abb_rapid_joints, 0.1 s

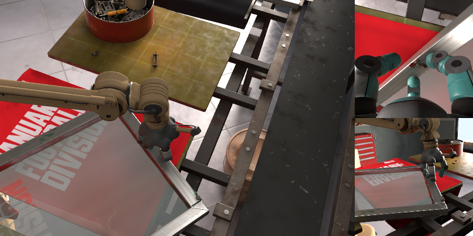R joints 23 81 98 0 84 129, 780 -322 56, 10 -4 -99, -88 -46 -7, 44, tips 0 -33 119, 28 16 120, -28 16 120. Torso joints 228. Camera 542 -850 1001, 27 52 -81, 92 -39 6
MoveAbsJ [23.3,80.6,97.7,0.0,83.7,129.2], vmax, fine, tool0;
g_MoveTo 43.7;
Set_thumb [0.0,-32.5,119.3];
Set_index [27.6,16.0,119.5];
Set_middle [-28.0,16.1,119.6];
Set_torso [227.6];

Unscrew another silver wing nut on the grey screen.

MoveAbsJ [23.3,80.7,97.7,-0.1,83.7,129.5], vmax, fine, tool0;
g_MoveTo 32.9;
Set_thumb [0.0,-26.0,119.3];
Set_index [22.1,12.4,119.5];
Set_middle [-21.4,12.6,119.6];
